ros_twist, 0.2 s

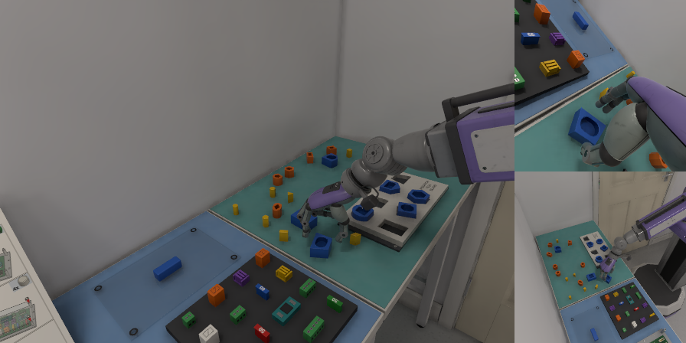R 594 11 792, -1 0 -100, 93 35 -1, 58, tips 15 11 122, 24 84 123, 6 84 123, -9 32 78, -18 32 70. Base. Camera 278 510 1272, 63 -62 -47, -72 -69 -6

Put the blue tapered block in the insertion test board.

twist: {linear: {x: 0.008, y: 0.001, z: -0.059}, angular: {x: 0.02, y: -0.05, z: 0.00}}
gripper: {position: 0.048}
thumb: {thumb_x: 0.000, thumb_y: 0.013, thumb_z: 0.000}
index: {index_x: 0.000, index_y: -0.018, index_z: 0.000}
middle: {middle_x: 0.000, middle_y: -0.013, middle_z: 0.000}
ring: {ring_x: 0.000, ring_y: 0.000, ring_z: 0.000}
little: {little_x: 0.000, little_y: 0.000, little_z: 0.000}
cmd_vel: {linear: {x: 0.000, y: 0.000}, angular: {z: 0.00}}
